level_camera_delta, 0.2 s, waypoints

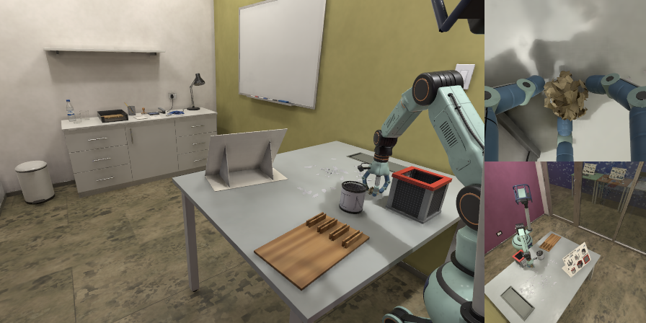R 617 567 1116, 0 100 0, 39 0 92, 48, tips 0 -32 146, 28 16 146, -27 15 146. Base. Camera 594, 0 36 93, 100 -1 0

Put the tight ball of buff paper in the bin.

R500483499500500500485t500503499i496498499m504498499 B500500500
